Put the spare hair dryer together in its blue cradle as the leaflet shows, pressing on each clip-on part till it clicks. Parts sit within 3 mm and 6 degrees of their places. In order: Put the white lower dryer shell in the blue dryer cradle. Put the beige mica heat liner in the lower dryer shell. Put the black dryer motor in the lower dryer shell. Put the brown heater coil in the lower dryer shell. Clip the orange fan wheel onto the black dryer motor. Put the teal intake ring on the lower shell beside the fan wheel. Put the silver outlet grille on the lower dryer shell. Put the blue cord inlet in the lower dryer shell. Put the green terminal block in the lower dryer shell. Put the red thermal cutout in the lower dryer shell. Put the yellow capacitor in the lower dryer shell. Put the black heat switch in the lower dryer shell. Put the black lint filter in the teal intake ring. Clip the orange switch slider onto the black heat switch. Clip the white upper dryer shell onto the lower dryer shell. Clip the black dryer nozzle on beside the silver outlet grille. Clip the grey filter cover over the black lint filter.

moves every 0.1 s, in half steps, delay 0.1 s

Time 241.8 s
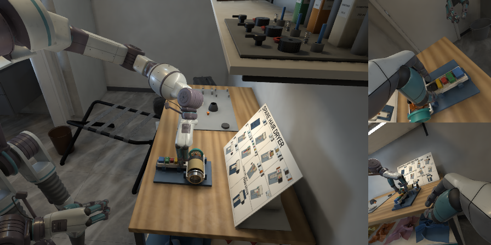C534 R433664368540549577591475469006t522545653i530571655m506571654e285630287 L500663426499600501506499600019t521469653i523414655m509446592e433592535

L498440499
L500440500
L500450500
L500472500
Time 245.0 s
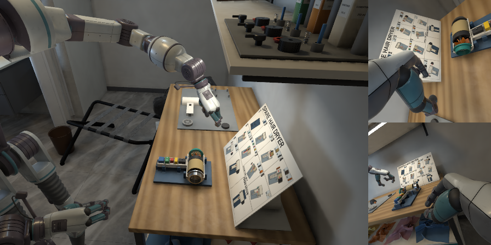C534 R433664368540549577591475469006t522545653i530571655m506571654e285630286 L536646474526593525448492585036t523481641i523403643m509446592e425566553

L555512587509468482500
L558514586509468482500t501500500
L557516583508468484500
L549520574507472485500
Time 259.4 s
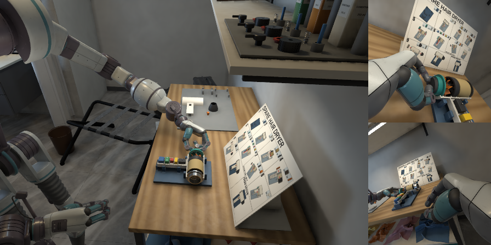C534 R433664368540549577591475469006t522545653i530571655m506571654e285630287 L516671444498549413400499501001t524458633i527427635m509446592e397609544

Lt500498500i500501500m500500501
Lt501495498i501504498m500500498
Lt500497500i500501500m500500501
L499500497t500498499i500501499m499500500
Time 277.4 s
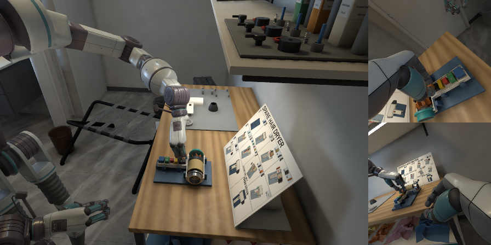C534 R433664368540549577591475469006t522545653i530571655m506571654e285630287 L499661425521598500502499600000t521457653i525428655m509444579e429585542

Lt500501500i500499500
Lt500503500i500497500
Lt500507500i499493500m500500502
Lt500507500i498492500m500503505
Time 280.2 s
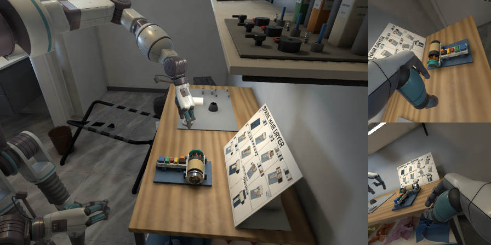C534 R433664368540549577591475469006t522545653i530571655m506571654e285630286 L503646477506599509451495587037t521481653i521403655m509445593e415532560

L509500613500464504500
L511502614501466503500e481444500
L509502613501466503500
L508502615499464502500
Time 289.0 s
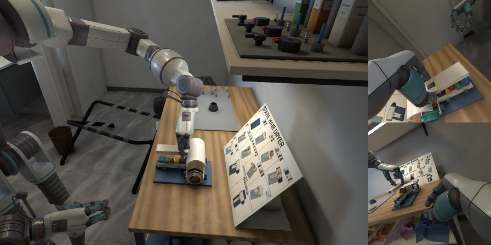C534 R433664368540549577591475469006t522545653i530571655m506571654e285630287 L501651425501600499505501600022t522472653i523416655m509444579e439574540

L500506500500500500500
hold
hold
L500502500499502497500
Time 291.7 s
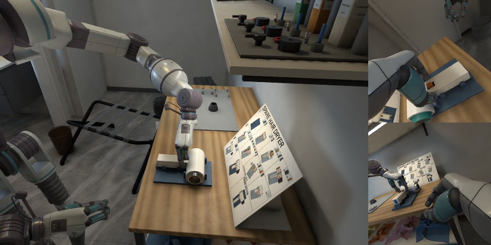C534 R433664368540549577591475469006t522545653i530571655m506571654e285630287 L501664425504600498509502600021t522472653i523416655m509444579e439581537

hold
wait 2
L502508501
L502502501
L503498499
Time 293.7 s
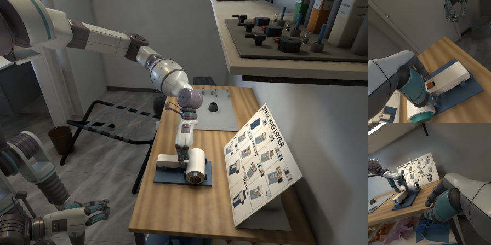C534 R433664368540549577591475469006t522545653i530571655m506571654e285630287 L501664425503600498509501600025t522474654i522413655m509444579e439581537

Lt500506499i499493499m500501504
Lt500507499i499491499m500502508
Lt499504500i499494500m500502509
Lt499500500i499498500m500501509
hold
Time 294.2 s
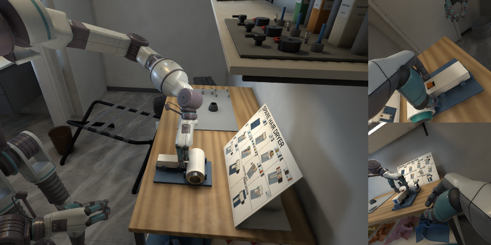C534 R433664368540549577591475469006t522545653i530571655m506571654e285630287 L501664425503600498509502600034t522480653i521405655m509446587e439581537

Li500501500m499499504
hold
hold
Lm500500501
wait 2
L500498500
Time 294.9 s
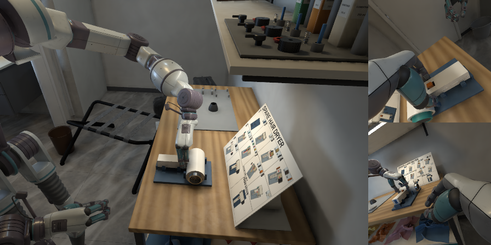C534 R433664368540549577591475469006t522545653i530571655m506571654e285630287 L501664425503600498509502600033t521479653i521405655m508446593e439581537

L500488500
L502474501
L503458507501498498500
L506444517504496498500t500502500i500498500e498462520
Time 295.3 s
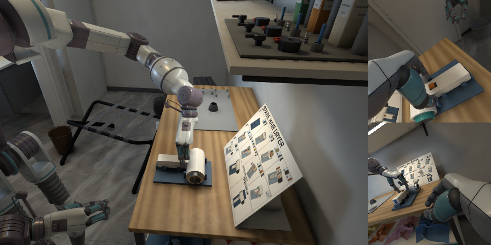C534 R433664368540549577591475469006t522545653i530571655m506571654e285630287 L501661425504600498508501600033t521479653i521405655m508446593e439579538

L518440544507490492500t500506500i500494500e489446531
L532442568510482487500t500509500i500491500
L539450584512478484500t500509500i500492500
L539462591515476483500
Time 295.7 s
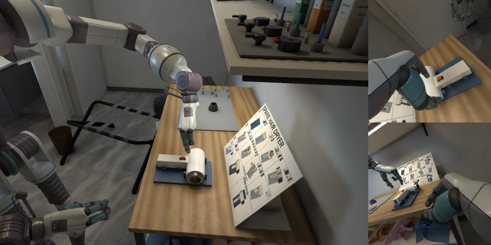C534 R433664368540549577591475469006t522545653i530571655m506571654e285630287 L507648436511599505499495600043t521485653i521398655m508446593e436569544

L542472593516476481500
L541478595517476480500
L538486595518474478500
L537492597516474477500
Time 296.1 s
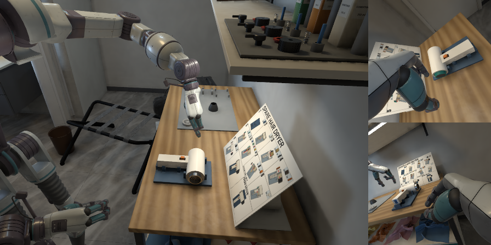C534 R433664368540549577591475469006t522545653i530571655m506571654e285630287 L516643457522596519480485597048t521489653i521395655m508446593e429558552

L535500598516476477500
L534506599516476477500
L531514600517474475500
L531518600515474474500
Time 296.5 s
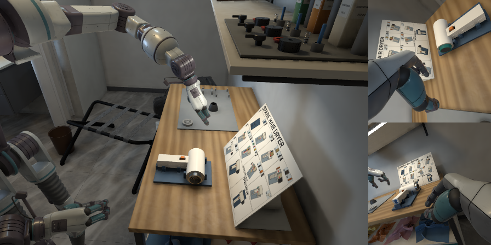C534 R433664368540549577591475469006t522545653i530571655m506571654e285630287 L525643481533587537456479588048t521489653i521395655m508446593e421548558

L527520600515476474500
L524520603514476476500
L523522602513478475500
L522522604511478474500
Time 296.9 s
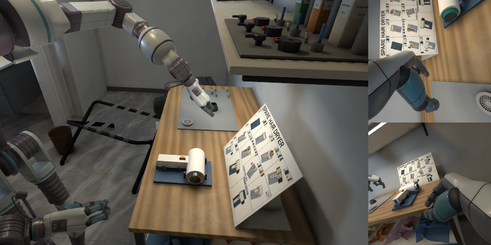C534 R433664368540549577591475469006t522545653i530571655m506571654e285630287 L530646500538578549440480578048t521489653i521395655m508446593e418544559

L522522604509478473500
L522520604509478473500
L522522604509480473500
L521520601508480475500
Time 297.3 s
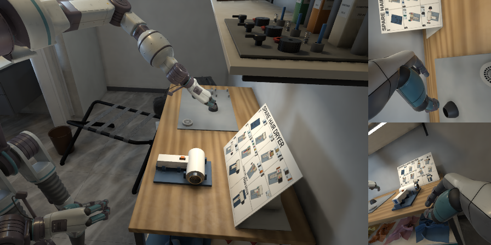C534 R433664368540549577591475469006t522545653i530571655m506571654e285630287 L534650523543567561426488566048t521489653i521395655m508446593e416542560

L517522592507482476500
L516522579507484481500
L509526559505490484500
L505526538504494489500
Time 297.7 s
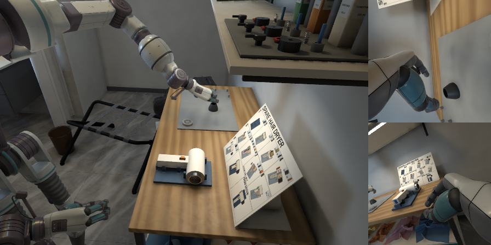C534 R433664368540549577591475469006t522545653i530571655m506571654e285630287 L538654542544558569417498556048t521489653i521395655m508446593e416544560

L501518517503496495500
hold
hold
hold
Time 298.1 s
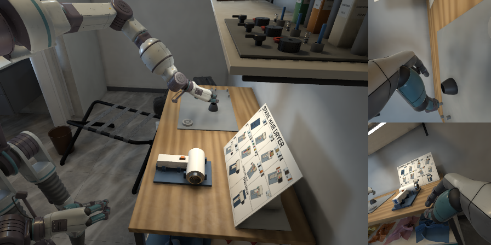C534 R433664368540549577591475469006t522545653i530571655m506571654e285630287 L539656545545555570416500554048t521489653i521395655m508446593e417547560

L508514510
L520528521
L530546532498500499500
L534554537
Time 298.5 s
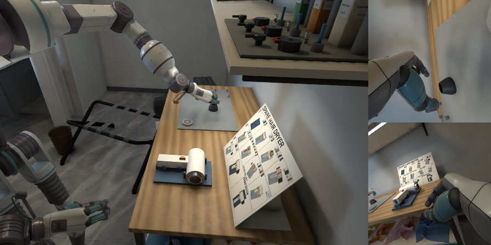C534 R433664368540549577591475469006t522545653i530571655m506571654e285630287 L541660548545555570416500554048t521489653i521395655m508446593e418550559

L526556530e519544484
L516550516
L509542505
L502536501
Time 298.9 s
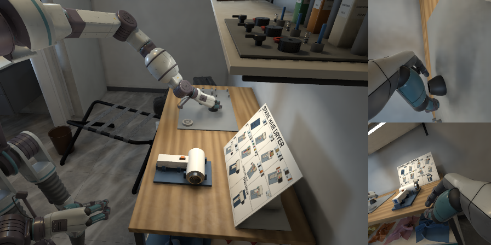C534 R433664368540549577592475469006t522545653i530571655m506571654e285630287 L546672553545555570416501554048t521489653i521395655m508446593e421559556

L500526500
L499518502
L498510499
L500504500
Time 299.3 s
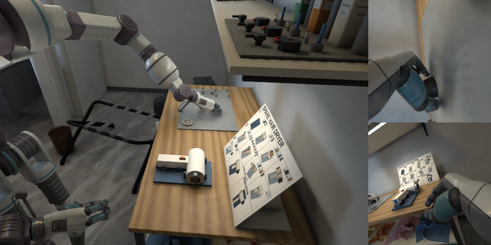C534 R433664368540549577591475469006t522545653i530571655m506571654e285630287 L546677553545555570416501554048t521489653i521395655m508446593e423564554

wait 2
Lt500496500i500502500
Lt500493500i500505500
hold
Lt501495500i500505500
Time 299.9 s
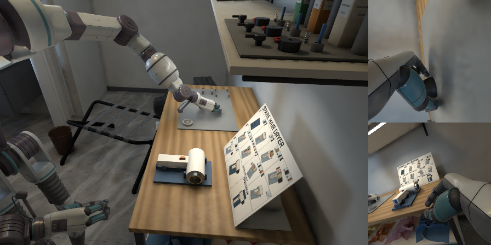C534 R433664368540549577591475469006t522545653i530571655m506571654e285630287 L546677553545555570416501554044t521486653i521397655m508446593e423564554

Lt500496500i500505500
Lt500496500i500505500
Li500505500
Lt500496500i500505500
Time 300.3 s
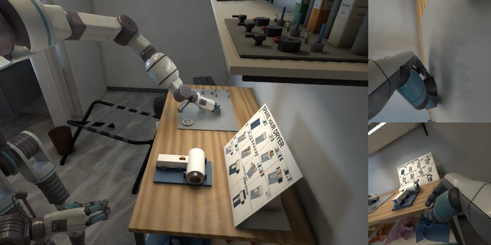C534 R433664368540549577591475469006t522545653i530571655m506571654e285630287 L546677553545555570416501554035t521481653i521404655m508446593e423564554

Lt500499500i500502500
Lt501495500i501505500m500500497
Lm500501496
Lt501493499i501507499
L500498500t500492499i500508499m500500496
L500492500m500500496
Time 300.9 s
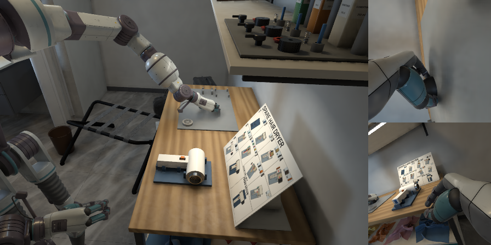C534 R433664368540549577591475469006t522545653i530571655m506571654e285630287 L546677553545555570416501554033t521480653i522405655m508446589e423564554

L500484500m500500496
L500476500i501507499m500500496
L498470499
L500468500m501500496
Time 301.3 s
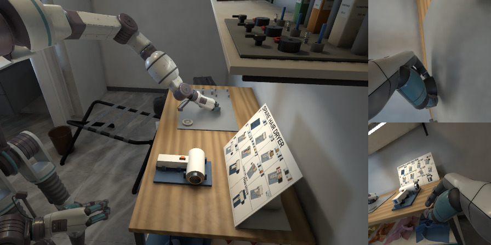C534 R433664368540549577591475469006t522545653i530571655m506571654e285630287 L546673553545555570416501554033t521480653i521406655m508446584e422561555

L500470500
L501482498m500499498
hold
hold
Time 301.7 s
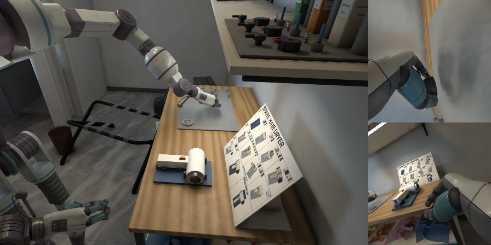C534 R433664368540549577591475469006t522545653i530571655m506571654e285630287 L546668553545555570416501554033t521480653i521406655m509446581e421558556

hold
L499482490500502500500
L497466477503504499500
L493456449504510498500
L489464421507518497500
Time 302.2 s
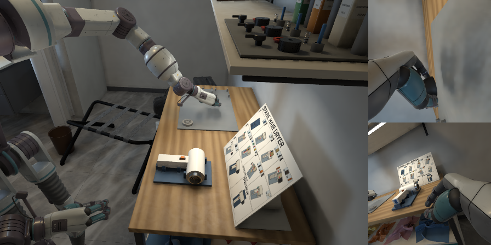C534 R433664368540549577591475469006t522545653i530571655m506571654e285630287 L546664550547554570417500556034t521480653i521406655m509445580e420554558

L487470401507522497500
L487478394507524497500
L488484392508524495500
L488488392509524496500
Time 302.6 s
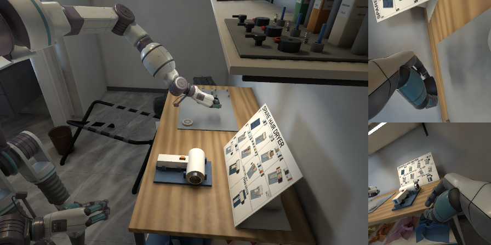C534 R433664368540549577591475469006t522545653i530571655m506571654e285630287 L544657528559550563427499568034t521480653i521406655m509445580e419553558

L487490390508526498500
L487490390507526497500
L486494391507526497500
L488496392507526497500
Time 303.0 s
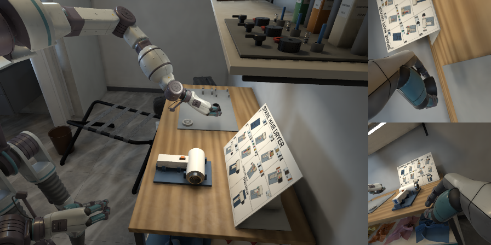C534 R433664368540549577591475469006t522545653i530571655m506571654e285630287 L542655508570545556439497579034t521480653i521406655m509445580e420555557

L489496393507528497500e517520487
L489496391508528498500
L490494392507528500500
L489496391504528500500
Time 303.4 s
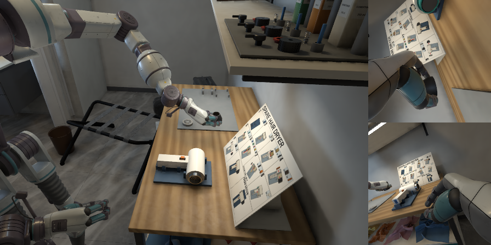C534 R433664368540549577591475469006t522545653i530571655m506571654e285630287 L540654484580541543455493589034t521480653i521406655m509445580e424560554

L490496392504528500500
L490496392506530501500
L492494393506530501500
L492494393505530503500
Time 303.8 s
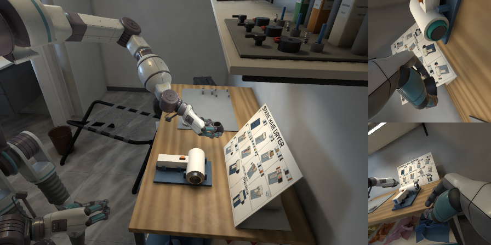C534 R433664368540549577591475469006t522545653i530571655m506571654e285630287 L538653460588539528475489596034t521480653i521406655m509445580e428567550

L494494394507532504500e536514470
L495492392509532508500
L494492394513532510500
L492492397513532513500e551498458
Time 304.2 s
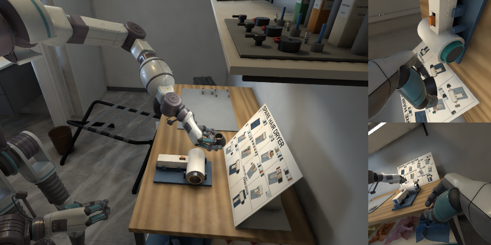C534 R433664368540549577591475469006t522545653i530571655m506571654e285630287 L536651437591541510497483598034t521480653i521406655m509445580e435570544

L491494406517530515500e552492456
L489494417519528516500e557482452
L488494427522526518500e559474452
L485498435526522518500e560470447
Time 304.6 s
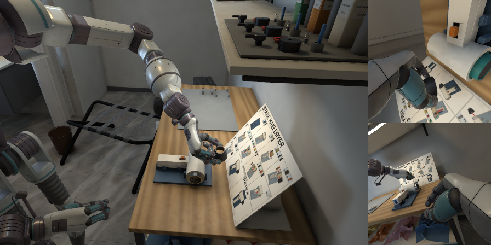C534 R433664368540549577591475469006t522545653i530571655m506571654e285630287 L534650416588548496520472594034t521480653i521406655m509445580e446569535

L485498444529520517500e559466444
L484494453531518518500
L480500463533516520500
L481500465534514518500
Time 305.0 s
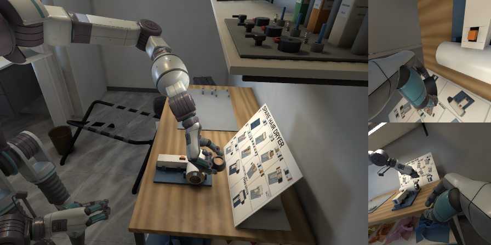C534 R433664368540549577591475469006t522545653i530571655m506571654e285630287 L531650404580559493538457582034t521480653i521406655m509445580e458562524

L481502470535510516500
L480502472536510517500
L479504476537510515500
L480504479538508514500
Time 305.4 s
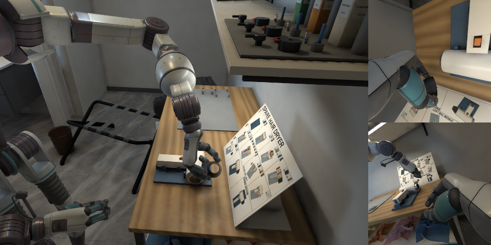C534 R433664368540549577591475469006t522545653i530571655m506571654e285630287 L526650397573568501551444565034t521480653i521406655m509445580e468558511

L479506480538508514500
L480506483537508513500
L480508483537506513500
L479510485538506514500
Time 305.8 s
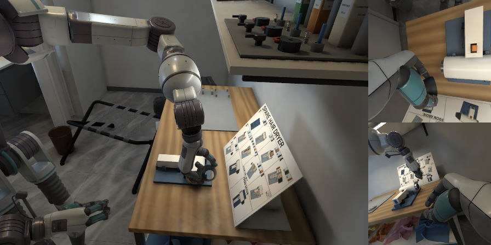C534 R433664368540549577591475469006t522545653i530571655m506571654e285630287 L522652394567573514561435545034t521480653i521406655m509445580e476556495

L478510487539506512500e528492410
L478512489538506511500e523494411
L478516489538506511500
L479518492539506509500
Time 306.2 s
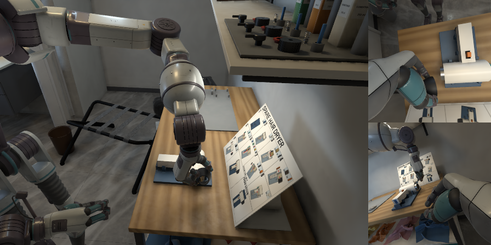C534 R433664368540549577591475469006t522545653i530571655m506571654e285630287 L516654391561572532570432520034t521480653i521406655m509445580e482554473

L477526496539506509500
L478532501537504508500
L483540506529502506500
L489548514519502504500
